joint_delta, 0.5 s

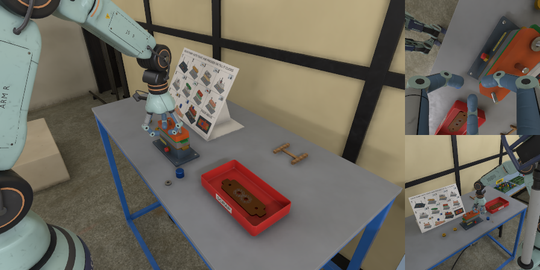R joints -28 18 107 -3 50 22, 403 220 123, 0 1 -100, 99 13 0, 32, tips 0 -24 133, 21 12 133, -20 12 133. Torso joints 307. Base. Camera 201 -495 568, 36 76 -53, 89 -45 -4

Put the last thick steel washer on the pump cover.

R584492650493358473499t500500500i500500500m500500500 B500500500
